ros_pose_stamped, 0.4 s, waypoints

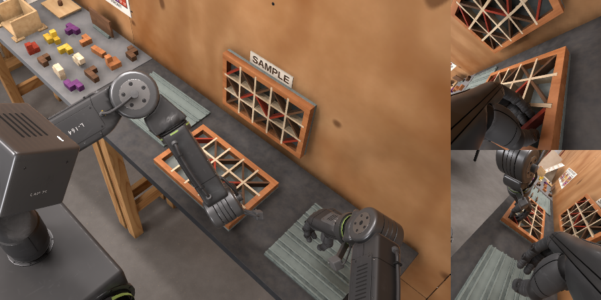R 500 -254 130, 0 0 -100, 17 99 0, 14, tips 13 26 104, 20 53 105, 5 53 105, -9 33 55, -17 33 50. L 472 -17 26, 4 3 -100, -71 -70 -5, 14, tips 13 -26 105, 20 -53 105, 5 -52 104, -8 -34 53, -18 -33 48. Base. Camera 41 -435 995, 45 45 -78, 71 -70 0
right_pose: {position: {x: 0.4996, y: -0.2539, z: 0.1301}, orientation: {x: -0.085, y: -0.996, z: -0.002, w: 0.001}}
right_gripper: {position: 0.0139}
right_thumb: {thumb_x: 0.0130, thumb_y: 0.0262, thumb_z: 0.1044}
right_index: {index_x: 0.0195, index_y: 0.0526, index_z: 0.1050}
right_middle: {middle_x: 0.0053, middle_y: 0.0528, middle_z: 0.1048}
right_ring: {ring_x: -0.0085, ring_y: 0.0334, ring_z: 0.0552}
right_little: {little_x: -0.0174, little_y: 0.0328, little_z: 0.0500}
left_pose: {position: {x: 0.4724, y: -0.0172, z: 0.0261}, orientation: {x: -0.923, y: 0.384, z: -0.010, w: 0.022}}
left_gripper: {position: 0.0140}
left_thumb: {thumb_x: 0.0127, thumb_y: -0.0258, thumb_z: 0.1047}
left_index: {index_x: 0.0200, index_y: -0.0527, index_z: 0.1053}
left_middle: {middle_x: 0.0050, middle_y: -0.0520, middle_z: 0.1037}
left_ring: {ring_x: -0.0083, ring_y: -0.0336, ring_z: 0.0527}
left_little: {little_x: -0.0184, little_y: -0.0333, little_z: 0.0478}
base: {forward: 0.0000, left: 0.0000, turn_left: 0.000}

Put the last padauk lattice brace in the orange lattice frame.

right_pose: {position: {x: 0.4999, y: -0.2532, z: 0.1302}, orientation: {x: -0.085, y: -0.996, z: -0.001, w: 0.001}}
right_gripper: {position: 0.0142}
right_thumb: {thumb_x: 0.0131, thumb_y: 0.0260, thumb_z: 0.1045}
right_index: {index_x: 0.0191, index_y: 0.0524, index_z: 0.1050}
right_ring: {ring_x: -0.0086, ring_y: 0.0335, ring_z: 0.0548}
right_little: {little_x: -0.0177, little_y: 0.0328, little_z: 0.0503}
left_pose: {position: {x: 0.4785, y: 0.0074, z: 0.0515}, orientation: {x: -0.914, y: 0.406, z: -0.012, w: 0.018}}
left_gripper: {position: 0.0173}
left_thumb: {thumb_x: 0.0127, thumb_y: -0.0255, thumb_z: 0.1048}
left_index: {index_x: 0.0200, index_y: -0.0520, index_z: 0.1053}
left_middle: {middle_x: 0.0051, middle_y: -0.0572, middle_z: 0.1066}
left_ring: {ring_x: -0.0082, ring_y: -0.0338, ring_z: 0.0551}
left_little: {little_x: -0.0182, little_y: -0.0331, little_z: 0.0497}
base: {forward: 0.0000, left: 0.0002, turn_left: 0.000}
